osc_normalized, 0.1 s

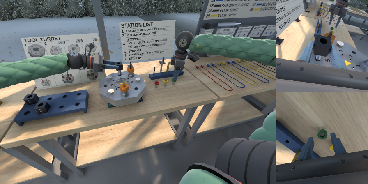R 589 -501 67, 0 0 -100, -80 60 0, 44. L 732 -168 142, -16 -95 -26, -99 17 0, 42. Base. Camera 138 -39 455, 69 -31 -66, -41 -91 0

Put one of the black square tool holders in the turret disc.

[0.000, 0.000, 0.000, 0.000, 0.000, 0.000, 0.20, 0.005, 0.003, -0.002, 0.000, 0.000, 0.000, 0.42, 0.000, 0.000, 0.000]
